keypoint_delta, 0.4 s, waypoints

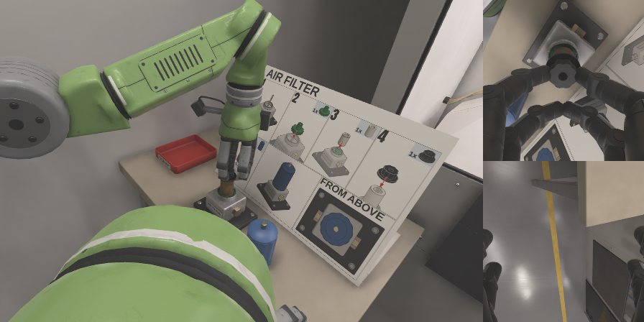R 48 340 90, 27 94 21, 73 -34 59, 126, tips 18 -74 147, 18 74 147, -18 74 147, -18 -74 147. L 19 333 435, 0 100 0, 23 0 97, 19, tips 18 17 147, 18 -18 147, -18 -6 142, -18 5 143. Base. Camera 1338, 5 58 81, 100 -8 0

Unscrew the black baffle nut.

R500500500t500500500i500500500m500500500r500500500 L496500516475500480523500518t501484493i500525489m500510495r500490495 B500500500
